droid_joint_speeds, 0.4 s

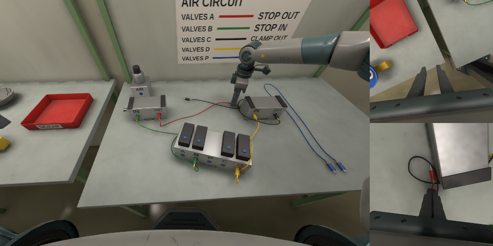R joints 103 34 -118 86 -77 71 -26, 679 -246 820, 0 0 -100, -96 30 0, 2. L joints 156 86 -121 126 -64 115 -149, 345 477 1057, 0 0 -100, -24 -97 0, 29. Torso joints 600. Base. Camera 131 2 1319, 63 1 -77, 2 -100 0

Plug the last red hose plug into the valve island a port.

[0.11, -0.07, 0.05, -0.14, 0.13, 0.15, -0.27, 1.00, 0.00, 0.00, 0.00, 0.00, 0.00, 0.00, 0.00, 0.77, 0.001, 0.000, 0.000, 0.000]
